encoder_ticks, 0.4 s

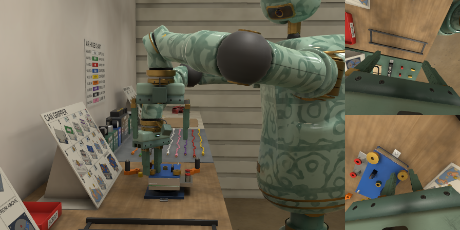R joints 98 0 -106 76 -111 89 89, 472 48 88, 0 0 -100, 64 77 0, 33. L joints 106 56 -88 116 139 -119 13, 423 254 233, 1 1 -100, -100 -3 -1, 108. Torso joints 352. Base. Camera 324 1140 384, 8 -99 -12, -100 -8 0
3159,2048,837,2914,789,3055,3063,33,3251,2688,1042,3368,3624,691,2192,108,352,0,0,2048

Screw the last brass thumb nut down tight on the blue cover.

3180,2040,806,2915,832,3023,2616,33,3251,2688,1042,3368,3624,691,2192,108,352,0,0,2048
